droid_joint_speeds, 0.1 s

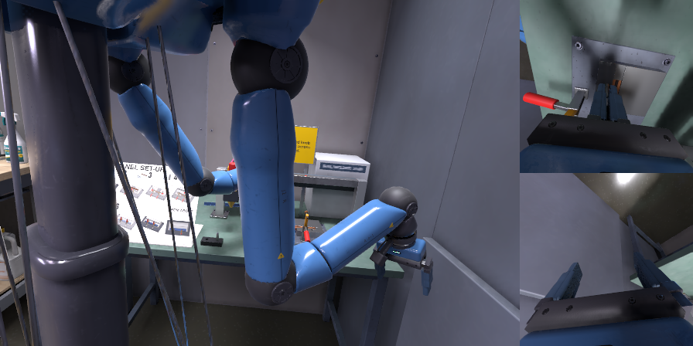R joints 29 0 119 0 -99 -23, 442 -413 134, 31 -17 -94, 12 98 -14, 94. L joints -11 28 73 0 -101 -43, 588 112 76, -1 0 -100, 82 58 -1, 8. Torso joints 698. Base. Camera -254 -469 528, 77 59 -25, 62 -78 8

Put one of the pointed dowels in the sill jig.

[-0.01, 0.01, -0.01, 0.00, 0.00, 0.00, 0.00, 0.00, 0.00, -0.10, 0.00, 0.10, 0.00, 1.00, 0.000, 0.000, 0.000, 0.00]
